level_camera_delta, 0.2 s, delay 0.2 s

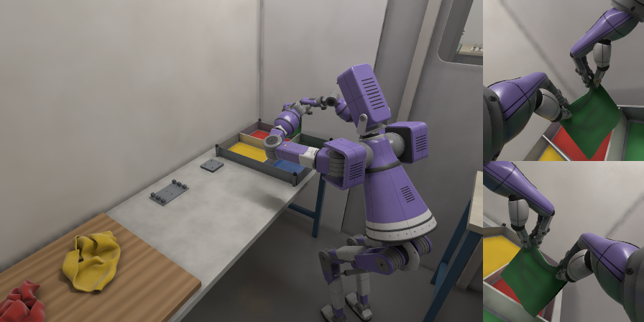R 338 718 1717, -42 87 26, -74 -49 46, 1, tips 15 35 126, 21 51 126, 4 51 127, -13 47 122. L 264 717 1661, -8 87 49, 13 49 -86, 1, tips 16 -35 126, 21 -51 126, 4 -50 126, -13 -48 122. Base. Camera 1760, -1 52 85, 100 2 0

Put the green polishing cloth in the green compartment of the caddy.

R459515539502483504499t501521493i500489496m500492496r500500500 L473517522504482500499t499487497i499507498m501503499r500501500 B500500500
